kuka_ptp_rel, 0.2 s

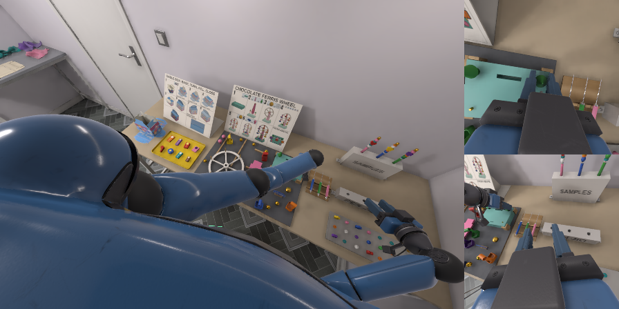R joints 47 1 119 51 -88 -53, 488 -396 218, 80 28 -53, 33 -94 0, 42. L joints -36 45 37 -18 -58 41, 665 -138 66, 48 -3 -88, -3 -100 2, 24. Torso joints 710. Base. Camera 93 31 823, 49 24 -84, 44 -90 0

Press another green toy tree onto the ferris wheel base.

R: PTP_REL {A1 -0.09, A2 0.08, A3 -0.14, A4 -0.07, A5 0.07, A6 0.02}
L: PTP_REL {A1 0.12, A2 0.83, A3 -2.35, A4 -0.21, A5 1.45, A6 0.39}
L: GRIP(18.3)
